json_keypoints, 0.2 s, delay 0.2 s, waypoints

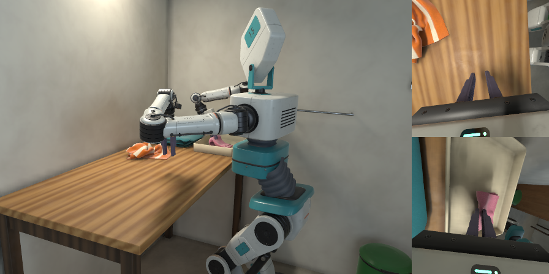R 458 -269 866, -47 -10 -87, -85 -19 49, 9. L 385 223 899, 3 -14 -99, -98 -21 0, 30. Base. Camera -491 1243 1290, 54 -81 -23, -83 -56 4
{"right": {"points": [515.1, -256.7, 971.4, 470.4, -266.5, 859.5, 445.9, -272.0, 873.4]}, "left": {"points": [381.5, 239.2, 1017.5, 361.0, 217.7, 898.6, 409.9, 228.2, 898.8]}, "base": [0.0, 0.0, 0.000]}

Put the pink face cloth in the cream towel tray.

{"right": {"points": [526.7, -255.0, 951.0, 480.0, -265.3, 840.2, 458.4, -270.2, 852.7]}, "left": {"points": [381.8, 239.4, 1017.6, 361.2, 217.9, 898.7, 410.2, 228.4, 898.9]}, "base": [0.4, 0.0, 0.000]}
